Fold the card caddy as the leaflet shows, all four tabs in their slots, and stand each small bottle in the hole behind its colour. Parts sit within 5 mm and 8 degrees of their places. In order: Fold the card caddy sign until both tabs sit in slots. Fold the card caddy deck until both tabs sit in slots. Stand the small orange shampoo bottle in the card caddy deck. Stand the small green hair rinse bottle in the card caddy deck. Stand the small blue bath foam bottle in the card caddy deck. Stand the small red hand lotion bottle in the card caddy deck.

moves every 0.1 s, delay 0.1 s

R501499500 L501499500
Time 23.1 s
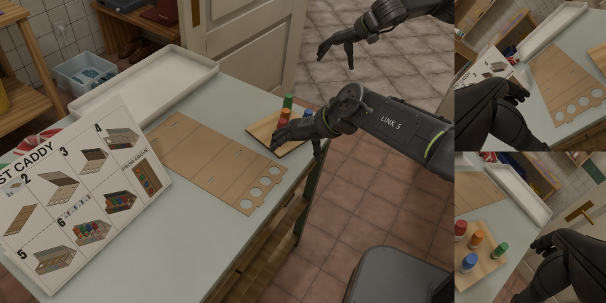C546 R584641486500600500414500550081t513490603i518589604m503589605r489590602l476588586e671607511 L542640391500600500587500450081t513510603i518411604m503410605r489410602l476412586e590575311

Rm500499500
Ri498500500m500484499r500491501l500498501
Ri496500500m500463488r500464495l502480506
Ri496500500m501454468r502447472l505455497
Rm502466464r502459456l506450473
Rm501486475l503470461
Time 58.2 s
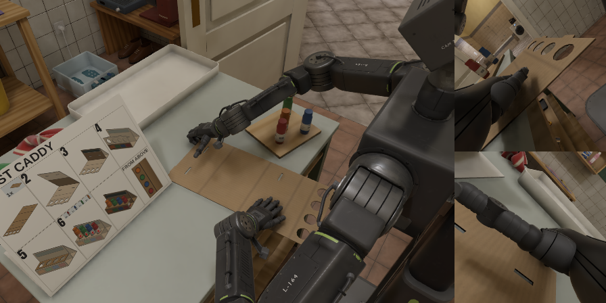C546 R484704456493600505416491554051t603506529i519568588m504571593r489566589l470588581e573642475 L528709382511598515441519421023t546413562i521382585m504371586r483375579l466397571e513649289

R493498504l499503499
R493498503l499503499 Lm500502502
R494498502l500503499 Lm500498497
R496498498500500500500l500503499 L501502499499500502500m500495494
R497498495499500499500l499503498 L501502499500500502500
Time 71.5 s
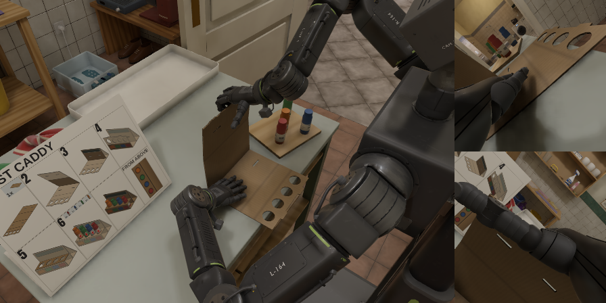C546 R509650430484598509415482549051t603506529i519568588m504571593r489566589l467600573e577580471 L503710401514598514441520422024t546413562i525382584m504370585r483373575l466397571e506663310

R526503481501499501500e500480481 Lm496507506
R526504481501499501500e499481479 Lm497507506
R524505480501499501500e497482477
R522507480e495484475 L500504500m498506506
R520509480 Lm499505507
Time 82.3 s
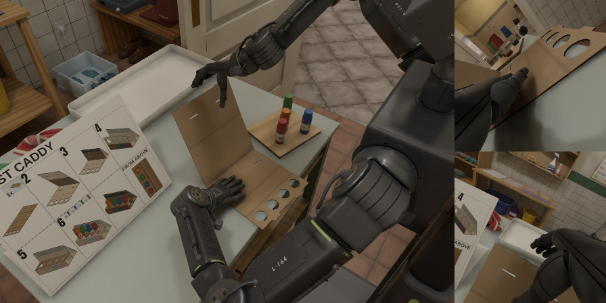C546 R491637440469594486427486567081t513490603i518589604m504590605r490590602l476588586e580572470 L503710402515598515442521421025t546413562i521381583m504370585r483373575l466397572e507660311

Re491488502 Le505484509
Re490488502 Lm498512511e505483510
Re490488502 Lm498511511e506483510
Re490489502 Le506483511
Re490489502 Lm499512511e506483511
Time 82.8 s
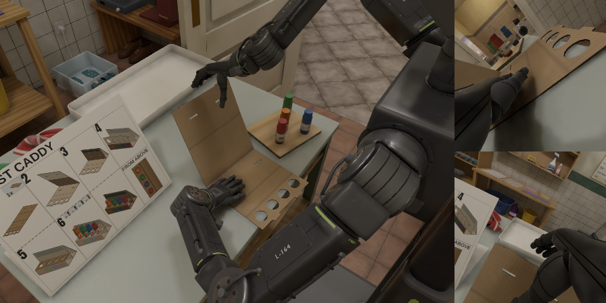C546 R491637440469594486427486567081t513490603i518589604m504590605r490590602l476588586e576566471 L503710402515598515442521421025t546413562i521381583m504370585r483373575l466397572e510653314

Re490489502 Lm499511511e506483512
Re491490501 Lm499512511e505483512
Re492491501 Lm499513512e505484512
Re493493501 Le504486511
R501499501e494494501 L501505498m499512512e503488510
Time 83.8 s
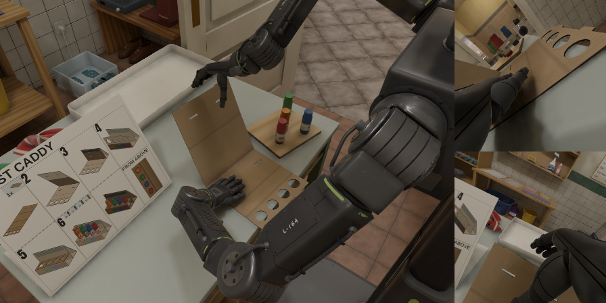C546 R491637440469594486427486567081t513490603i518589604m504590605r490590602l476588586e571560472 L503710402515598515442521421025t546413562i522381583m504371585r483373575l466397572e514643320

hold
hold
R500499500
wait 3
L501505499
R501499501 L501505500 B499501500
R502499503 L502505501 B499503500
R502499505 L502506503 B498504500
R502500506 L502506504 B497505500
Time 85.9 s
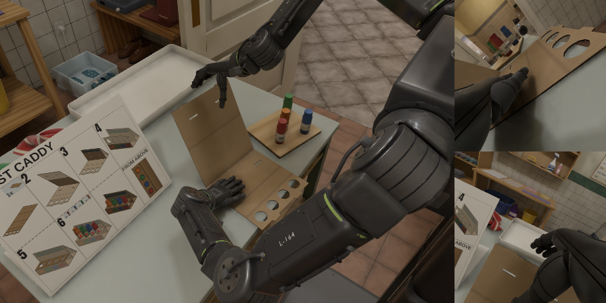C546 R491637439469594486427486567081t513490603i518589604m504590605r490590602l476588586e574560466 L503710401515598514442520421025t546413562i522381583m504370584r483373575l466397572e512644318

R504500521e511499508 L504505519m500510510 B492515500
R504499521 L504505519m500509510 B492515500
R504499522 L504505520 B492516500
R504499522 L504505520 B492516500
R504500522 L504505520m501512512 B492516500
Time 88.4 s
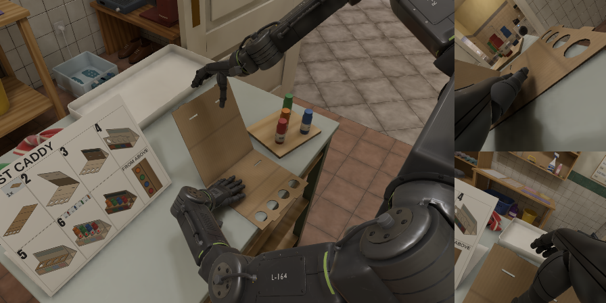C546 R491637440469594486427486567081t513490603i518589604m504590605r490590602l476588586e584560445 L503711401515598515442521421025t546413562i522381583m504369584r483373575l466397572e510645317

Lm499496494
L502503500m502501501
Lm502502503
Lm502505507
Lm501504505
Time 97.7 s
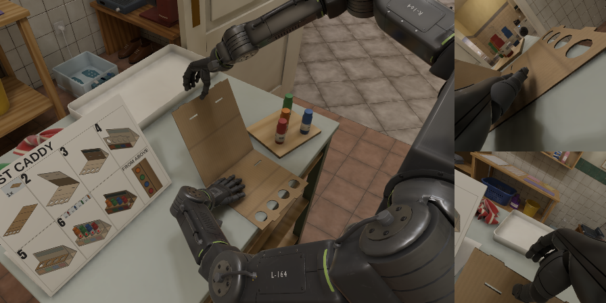C546 R481643451479596484426495567039t513516604i518566605m504570605r490569602l477571592e577571445 L503710402516598515442522421024t546413562i524382584m504370584r483373575l466397572e510644317

R506522496498501497500 Lm500501501
R508520494498501498500
R507515495498500498500 Lm500501501
Lm499502503
Lm499505506
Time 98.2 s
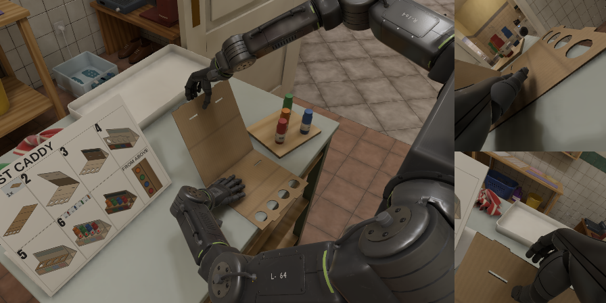C546 R482651450482597481427500568045t513511604i518568605m504568605r490569602l477571592e577578446 L503710402516598515442521421024t546413562i523382584m504371584r483373575l466397572e510645317

Lm499505506
Lm499505506
Lm500505506
Lm500504505
Lm500503504
R500499498 Lm500503503
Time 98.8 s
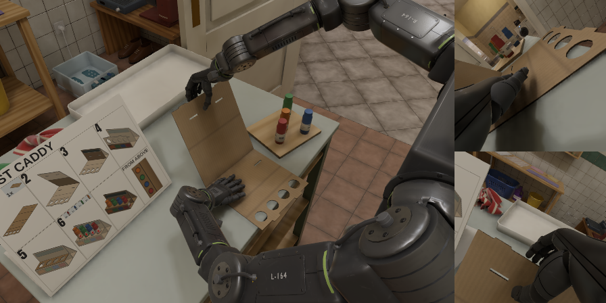C546 R483652450483597481426500568045t513511604i518568605m504568605r490569602l477571592e577579446 L503710402516597515442522421023t546413562i523383585m504372587r483373575l466397572e510645317

Lm500498497
Lm500495494
hold
Lm500495493
Lm500498497
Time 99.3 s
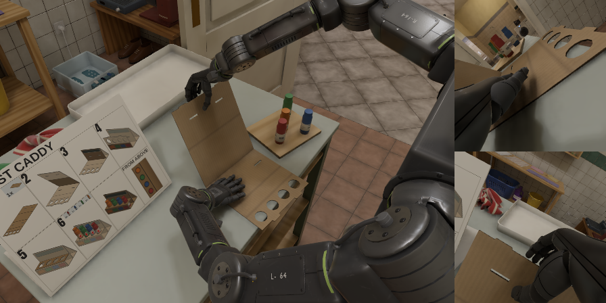C546 R482652450483597481426500568045t513511604i518568605m504568605r490569602l477571592e577579446 L503710402516598515442522421025t546413562i523382584m504368583r483373575l466397572e510645317

L501501499m500501501
Rt500505500i500495500m500495500r500495500l500495500
hold
Rt500505500i500495500m500495500r500495500l500495500 Lm500498497
Rt500504500i500495500m500495500r500495500l500495500 Lm500495493
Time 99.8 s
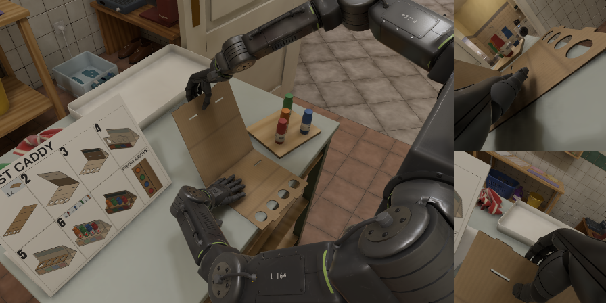C546 R482652450483597481426500568037t513515604i518564605m504564605r490564602l477566592e577579446 L503710402516598515442522421024t546413562i523382585m504370585r483373575l466397572e510645317

Rt500504500i500495500m500495500r500495500l500495500
Rt500504500i500495500m500495500r500495500l500495500
Rt500504500i500494500m500495500r500495500l500495500 Lm500501502
Rt500504500i500494500m500495500r500495500l500495500 Lm500503504
Rt500504500i500494500m500495500r500495500l500495500 Lm500504505
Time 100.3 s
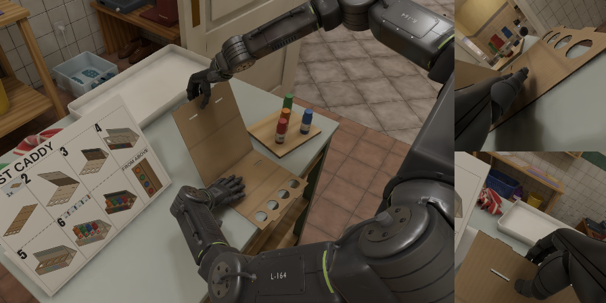C546 R482652450483597481426500568023t513520604i518555606m504556605r490557602l477558592e577579446 L503710402516598515442521421026t546413562i523382585m504367581r483373575l466397572e510645317

Rt500504500i500494500m500495500r500495500l500495500 Lm500503504
Rt500504500i500494500m500495500r500495500l500495500
Rt500504500i500494500m500495500r500495500l500495500
Rt499505500i500494500m500495500r500495500l500495500 Lm500501501
Rt499505500i500494500m500495500r500495500l500495500 Lm500499498
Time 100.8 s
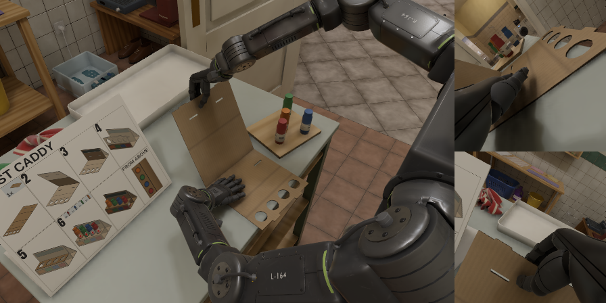C546 R482652450483597481426500568009t513526605i518546606m504548606r490549602l477550592e577579446 L503710402516598515442521421024t546413562i523382585m504370585r483373575l466397572e510645317

Rt500505500m500495500r500495500l500495500 Lm500497496
Rt501507498i499493498m500499499r500493500l500493500 Lm500499498
Rt502522491i498487495m500497497 Lm500502502
Rt504534482i498481490m500494495
Rt505536479i499479489m500493496l501498499
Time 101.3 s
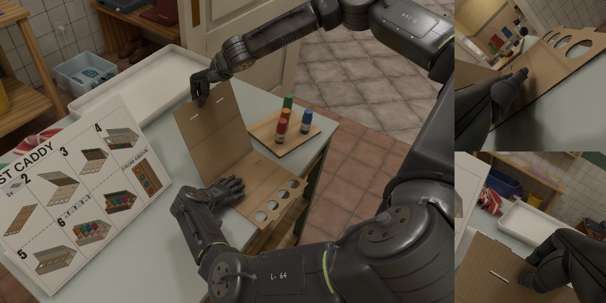C546 R482652450483597480426501568001t513529604i516543606m504543603r490540603l476542592e577578446 L503710402516598515442521421024t546413562i523382584m504370584r483373575l466397572e510645317

Ri499480489m500494497r501494497l502497499 Lm500501501
Ri499481490
Rm501494497
Ri498481490 Lm500501502
Lm500503504
R501499499 Lm500504505
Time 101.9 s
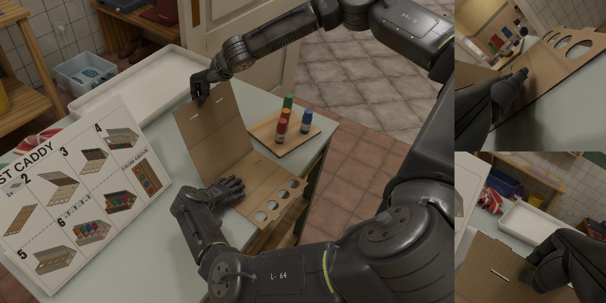C546 R483652450483597480426501567000t513531604i517542605m503541603r489539602l476542592e577579446 L503710402516598515442521421024t546413562i523382585m504371585r483373575l466397572e510645317

R504497497503501502500
R508495493505501505500e509501506
R512493489507501508500e518505511 Lm500503503
R514492486508500510500 Lm500502503
R517491484508500511500 Lm500502502
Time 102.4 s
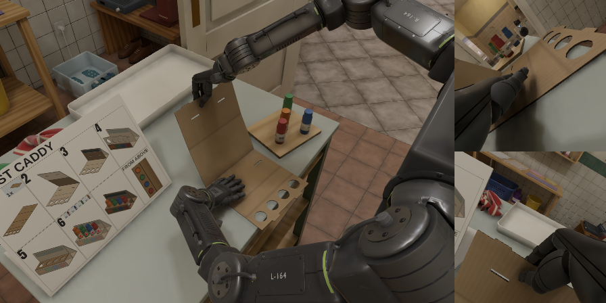C546 R484651448480597484426496567000t513531604i518542605m503541603r489539602l476542592e580578447 L503710402516598515442522421023t546413562i523383585m504372586r483373575l466397572e510645317

R518491482509500511500
R520492481509501512500 Lm500499498
R522493480510501513500t503533481r502494497l501497499
R523494479510500514500 Lm500500499
R524495478510500514500e518516507
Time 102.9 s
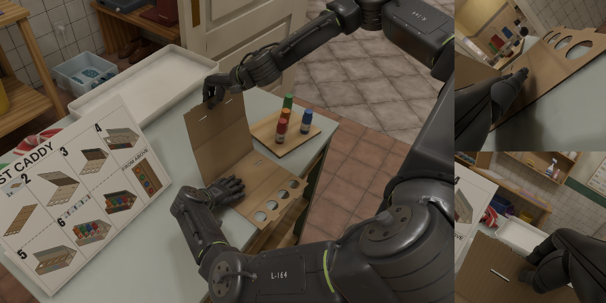C546 R491647442466594495428477566000t513531604i518542605m503541603r490539602l476542592e589582452 L503710402516598515442522421024t546413562i523382585m504371585r483373575l466397572e510644317

R524497478510500514500 Lm500500501
R525499477509500513500 Lm500500501
R525501476509500513500
R525503476508500512500e509519502
R524505478508500512500 Lm500501501
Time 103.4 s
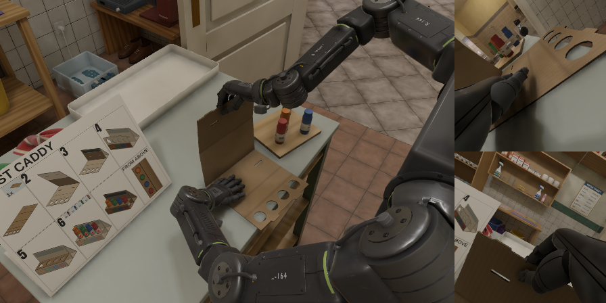C546 R500645434449586507434456560000t513531604i518542605m503541603r490539602l476541592e596588455 L503710402516598515442522421024t546413562i523382585m504370585r483373575l466397572e510645317

R522508480507499511500 Lm500502502
R521511482507499511500
R519513484506499510500e510532498 Lm500502502
R517514486506500509500 Lm501502502
R515515488505500508500e509532495
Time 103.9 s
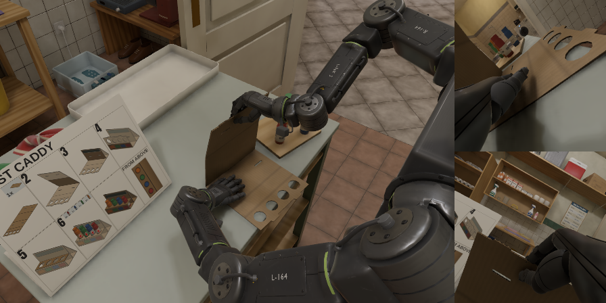C546 R509646426437576515441440554000t513532603i518542605m503541603r490539602l476541592e600596455 L503710402516598515443522421023t546413562i522382585m503371586r483373575l466397572e509645317

R510514492504500506500t503531482m501493496l501497499
Rt504532481i497479489m501494497r500496497l501498499
Lm501501502
hold
hold
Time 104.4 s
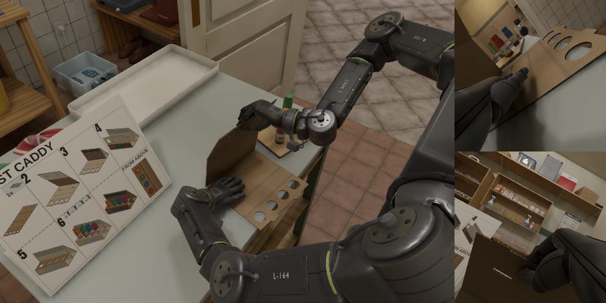C546 R513648422431570518445433550000t514533603i518543606m505542603r489540602l477541592e602604454 L503710402516598515443521421023t546413562i522383585m504371586r483373575l466397572e510644317

hold
Lm500501500
Lm499498496
R501507500500501500500 Lm499497495
R504510498502500502500e503513497 Lm499499498
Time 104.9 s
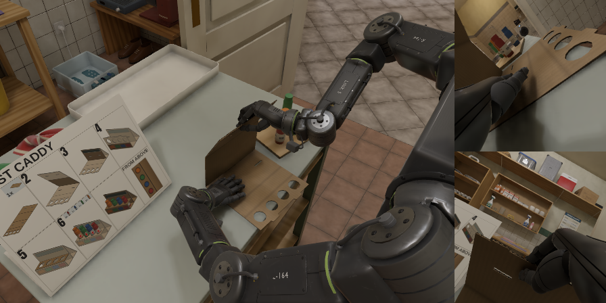C546 R512648422430569518446432550000t514533603i518542606m505542603r489540602l477541592e602604454 L503710402516598515443522421024t546413562i522382585m504371585r483373575l466397572e510644317

R508514495504500505500 Lm500501502
R511517492505500507500e510530493 L500502499m500502503
R513520491507500509500e512534490
R513522490507500510500l499498500e515538488 L501503499
R513524491508499511500e516539485 Lm500501501
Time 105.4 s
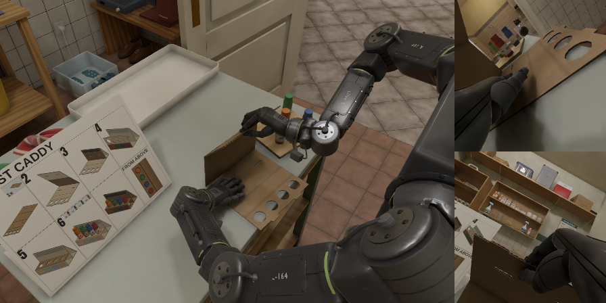C546 R515651420426563522450426545000t514532603i518542605m505542603r489541602l477541592e605611452 L503710402516598515443521421024t546413562i523382584m503370584r483373575l466397572e510645317

R513526491508499511500e516539483 L501503499m501502503
R512526492509499511500e516538482 Lm501503504
R510526492509499511500e514536481 L501503500m501504505
R509526494509499511500e512533480 L501504500m501504505
R507525495508499510500t505534480i497482490r502493497l499498499e510529480 Lm501504505
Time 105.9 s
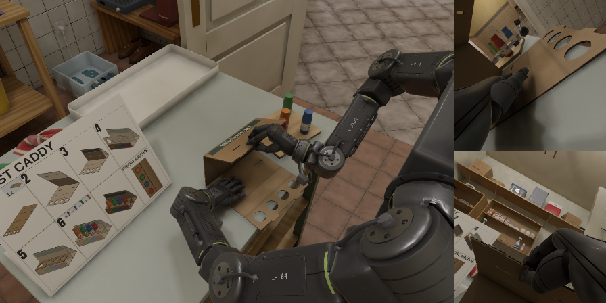C546 R519659416417548527462414535000t513531604i518541605m505542603r489541602l477541592e611626446 L503710402516598515443522421024t546413562i523382584m504371585r483373575l466397572e510645317

R506523497507499509500e508526481 Lm501505505
R504521498506499508500e507523482 L501504499m500503503
R504517498505500507500 Lm500501500
R503512499503500504500
Ri498483492 Lm500503502
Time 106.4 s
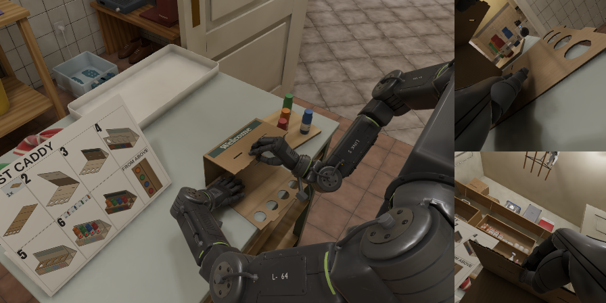C546 R521666415411533531474407524000t513531604i518540605m505542603r489542603l477541592e614636439 L503711402516597516443522421024t546413562i523381584m504370585r483373575l466397572e510645317

Lm499504504
Lm499504506
Lm499505506
L500503499m499505506
Rr502492496l498498500 L497500495m500506507
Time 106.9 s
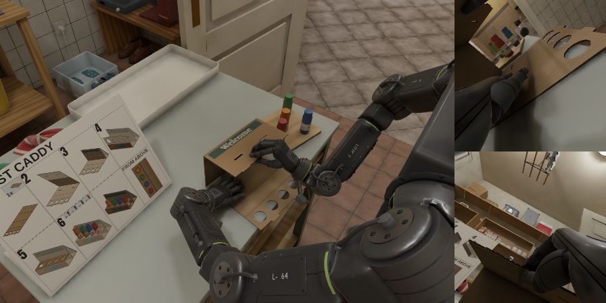C546 R521667414410531532476406522000t513531604i517540605m505542603r489542603l477541592e614637438 L503711402516597516443522421024t546413562i523381583m503370585r483373575l466397572e510645317

L493496490m500507507
L490494484m500507508
L487494479499498501500m500503503
L486495476501497501500m501500499
L484495474m501495494
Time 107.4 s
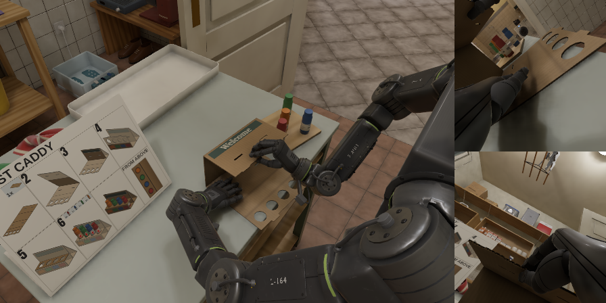C546 R521667415410531532476406522000t513531604i517540605m505542603r490542603l477541593e614637438 L500709398515598515443521421021t546413562i523385587m503374589r483373575l466397572e508645313

L483494473502497500500m501495494
L482493472502497500500i500501501m500495494
L481494471502496500500m499499498
L480494471502496500500m499501501
Rt506535479i499484492r501493497l497498499 L481492473503496499500
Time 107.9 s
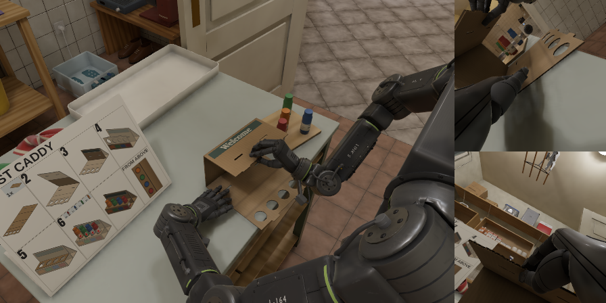C546 R521667415410531532476406522000t513531604i517540605m505542603r490542603l477541593e614637438 L493707387514597518446523419022t546413562i523388590m504369584r483373575l466397572e506645302

L483488477504495498500m500501501
L488481485505492496500
L492473494506489493500
R501504500e503503497 L496467501507487491500e499497480
R501506500 L497464504507486491500
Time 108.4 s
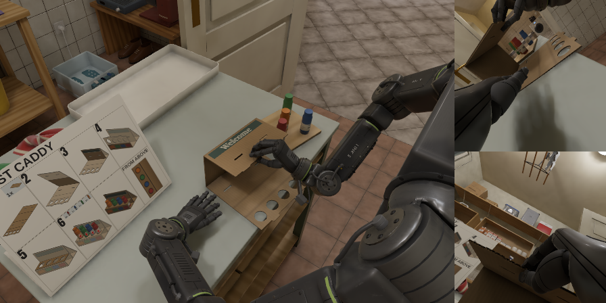C546 R521667415410531532476406522000t513531604i517540605m505542603r489542603l476542592e614637438 L487701380516596525455530416021t546413562i523388590m504371585r483373575l466397572e505644292

R501508500e506507494 L498462506507486491500
R501509500 L498462507507486492500
R501510499e507508492 L498462510506487493500
R501511499 L499463512505488494500
R502512499i499485492m500492496r502491496e507508492 L501467515504490495500
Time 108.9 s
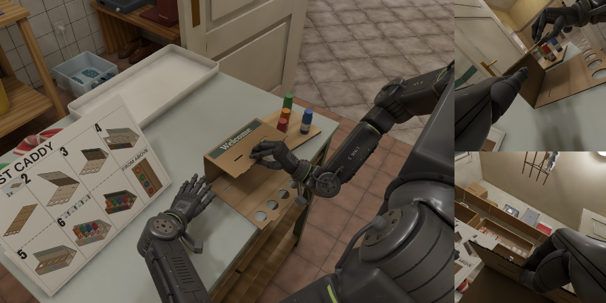C546 R521669415410530532476405522000t513531604i517540605m505543604r489543603l476542592e616639436 L485686382520591537476542412021t546413562i523388590m504371585r483373575l466397572e505643284

R502513499 L503472518503491496500
R502513499e507508492 L506481523
R501513499m498490495r501490495 L508488527502497499500
R501513499e506508491 L510494530
R501514500 L511497530501500500500
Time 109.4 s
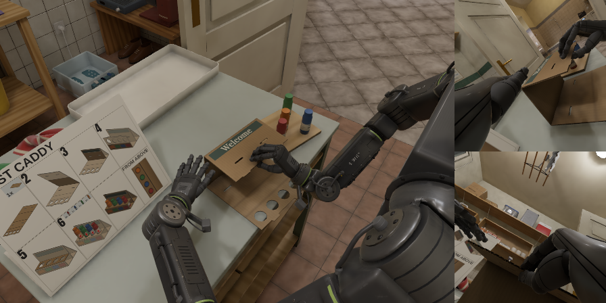C546 R522672414410529533477405521000t512531604i517542605m505545605r490546604l476543593e618642433 L487676390521588543488546412021t546413562i523388590m504371585r483373575l466397572e504642285

R501514500e507507492 L512498529501501499500
R501513500 L511498527
R501513500e507506492 L510498525
R501512501t509536479i499485493 L508498523
L506498517
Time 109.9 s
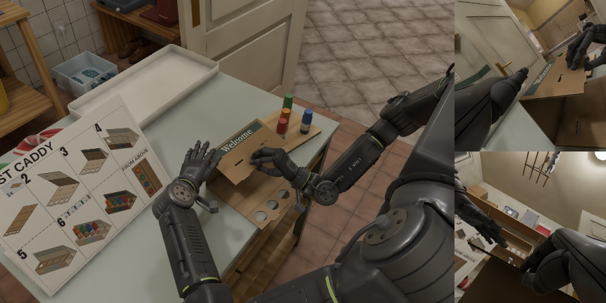C546 R522675414410528533478405520002t511530604i517541605m501547605r489547604l475544593e619645430 L491675401522587544487547413021t546413562i523388590m504371585r483373575l466397572e504644295

hold
Rm503485492
hold
hold
L501500500
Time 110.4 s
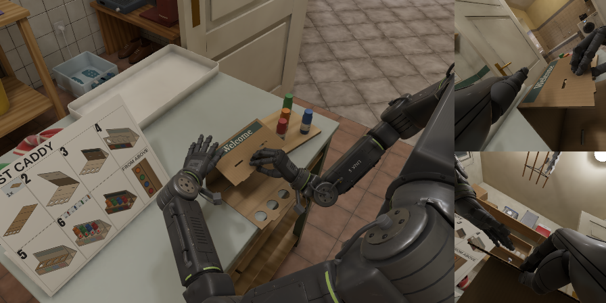C546 R522676414410528534478404519001t512530604i517542605m506546605r490548604l476545593e619646429 L492674406522587544487547413021t546413562i523388590m504371585r483373575l466397572e505644298

Rm497486492r501488494
hold
hold
L500501501
hold
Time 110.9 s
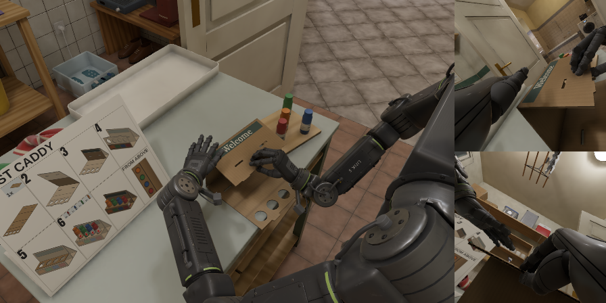C546 R522676414410528533478404519002t511530604i517542605m504547605r489548603l475545593e619646429 L492674405522587544487547413021t546413562i523388590m504371585r483373575l466397572e505644298

hold
Rt510535479i499485493l500494498
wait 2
L503501504
L506502507
L508503510499501501500
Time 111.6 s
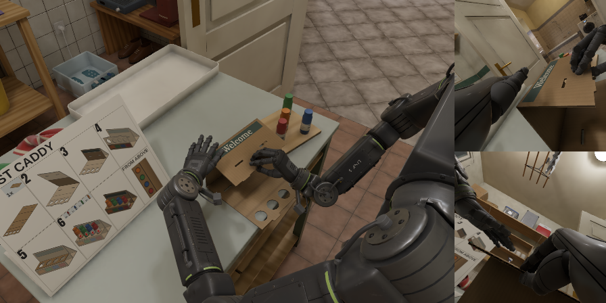C546 R522676414410528533478404519002t512530604i517542605m503547605r489548603l475545593e619646429 L492675406522587544487547413021t546413562i523388590m504371585r483373575l466397572e505644299

L510504512
L510505513
L511507514499500501500
L511507514499500501500
L511508514
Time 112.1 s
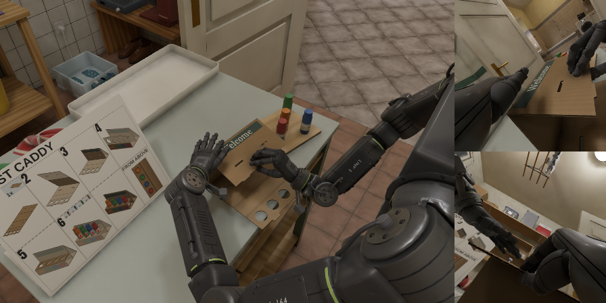C546 R522676414410528533477404519002t512530604i517542605m503547605r489548603l475545593e619646429 L496677411521588543486546412021t546413562i523388590m504371585r483373575l466397572e506644303

L509510512
L507512509
L504514506
Rt511536479i500486494m501484491 L502514503
L501510502
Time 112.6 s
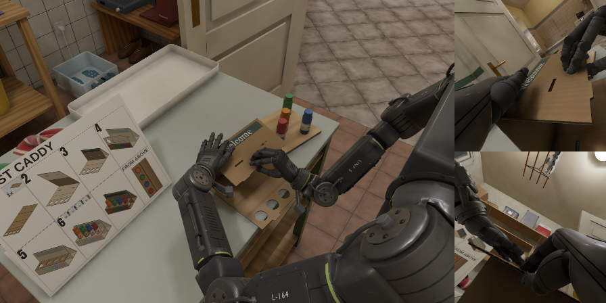C546 R522676414410528533477404519002t512530604i516542605m503547605r489548603l475545593e620646429 L499681415521588542486546412022t546413562i523386589m504371585r483373575l466397572e508646307

hold
hold
hold
L501503501498500501500
hold
hold
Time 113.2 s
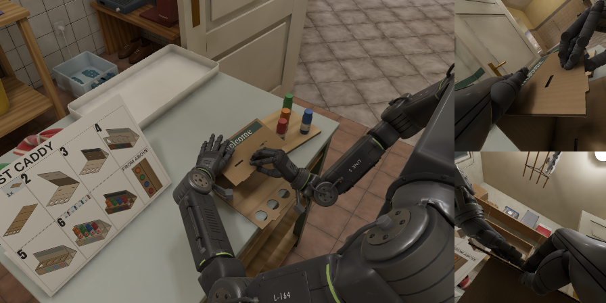C546 R522676414410528533477404519002t512530604i515542605m503547605r489548603l475545593e619645429 L499682415521588544486547413023t546413562i524383586m504371585r483373575l466397572e509646307

hold
R501507499493501492500t506520492i501493497m500491496r501494498l500497499e511503496
R502507499492503488500t500501500i500501500m500499500r500499500l500500499e517504494 L501504501
R504508498491504484500t500499500m500501500r500501500l500501500
R506509497491504484500i499502501m500501500r500501500l500502500 L502505500
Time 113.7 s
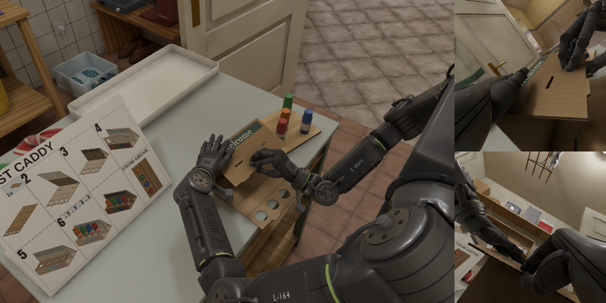C546 R522677414412535534472407523008t510525605i516543605m503548606r489550604l475545593e621646428 L499683415521588544486547413023t546413562i524383585m504371585r483373575l466397572e509647307

R507509496492504484500t501502499i499503501m500501499r500501499l500504500 L503505499
R508509495493504484500t501501499i499505501m500501499r500501499l500504500 L503505499
R508508495494504484500t502495499i499511499m500506499r500507499l501511500 L503505498
R508508495495504484500t502487499i501519498m501513499r500512498l501516499
R508509495495504485500t501484500i501521497m501520498r501515498l502515499 L503504498
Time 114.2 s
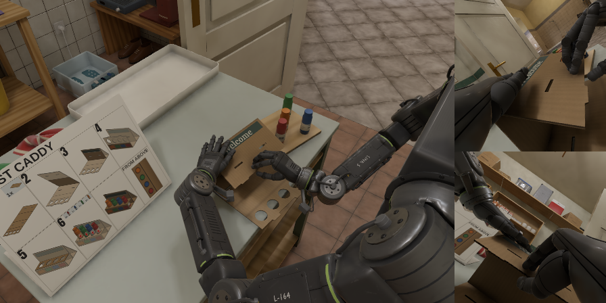C546 R524680413424555534455417533019t512522604i514552607m503556605r488557603l476554593e626646427 L499684414521588544486547413024t546413562i524381583m504371585r483373575l466397572e509647307

R507509495495504485500t500483501i503520499m501523498r501515499l500518499 L503503498
R506509495495504485500t500483500i502516500m500522498r500516500l500515498 L504503497
R506509495495503485500t500483500i502515501m500514501r501517500l500513496 L504504497
R507508495495503485500t500486498i501514499m499509501r501522498l500513494 L505504496
R507507495495504486500t500492499i500509499m499505502r501517497 L505504496
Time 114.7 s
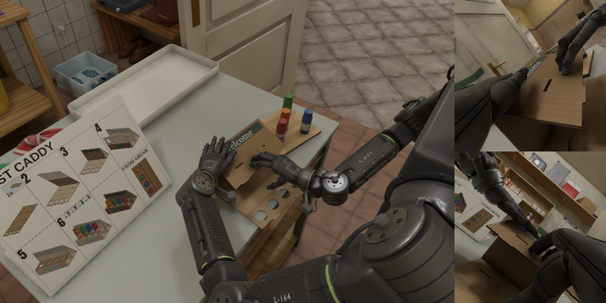C546 R527684411439572533441431541078t512494604i518583605m504587604r490584602l477578591e628646427 L500684414520588544486547413024t546413562i523381583m504371585r483373575l466397572e510647306

R505505496495504486500i500505499r500505499 L505504496
R503503497495504486500r499496501 L504504496
hold
R501500499498501494500r500497501
Rm499498500
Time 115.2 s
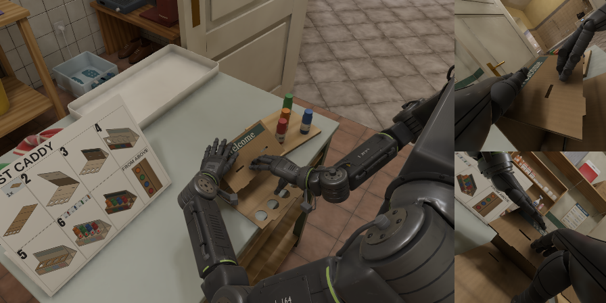C546 R529686409454583531432445548081t512490603i518590604m504591605r489591601l476588586e627647426 L501684412520588543486547413024t546413562i524380583m504371585r483373575l466397572e510648304

hold
Ri500499500
hold
Rm500498501
hold
R500501501
R500501502
